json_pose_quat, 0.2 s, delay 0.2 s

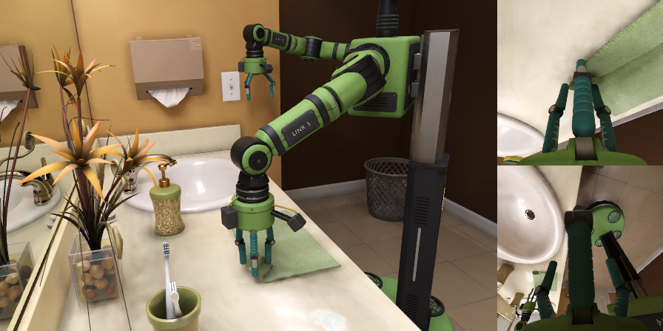R 496 42 1054, 0 0 -100, 0 -100 0, 102. L 142 722 833, 0 -1 -100, 46 -89 0, 46. Camera -198 1319 1272, 48 -82 -32, -87 -49 -4
{"right": {"position": [0.496, 0.042, 1.054], "rotation": [0.000, -1.000, 0.000, 0.000], "gripper": 0.102}, "left": {"position": [0.142, 0.722, 0.833], "rotation": [0.003, 0.972, 0.236, 0.000], "gripper": 0.046}}

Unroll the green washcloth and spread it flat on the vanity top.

{"left": {"position": [0.147, 0.655, 0.887], "rotation": [0.002, 0.939, 0.343, 0.000], "gripper": 0.071}}
